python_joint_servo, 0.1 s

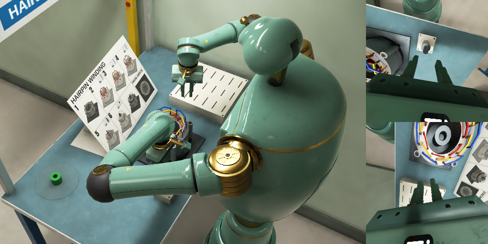R joints 67 47 -74 117 -145 117 -89, 384 -198 216, 0 0 -100, 89 46 0, 18. L joints 80 34 -102 124 101 -96 122, 309 109 169, -1 0 -100, 0 100 0, 44. Torso joints 498. Base. Camera -148 823 1334, 31 -59 -74, -87 -49 2
right.servo_j([1.163, 0.824, -1.292, 2.047, -2.537, 2.036, -1.561])
right.gripper.move(0.018)
left.servo_j([1.395, 0.593, -1.788, 2.170, 1.756, -1.679, 2.132])
left.gripper.move(0.044)
torso.move(0.498)
base.move(0.000, 0.000, 0.000)

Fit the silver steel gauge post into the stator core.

right.servo_j([1.121, 0.942, -1.240, 2.097, -2.517, 2.023, -1.474])
left.servo_j([1.375, 0.584, -1.793, 2.161, 1.728, -1.669, 2.133])
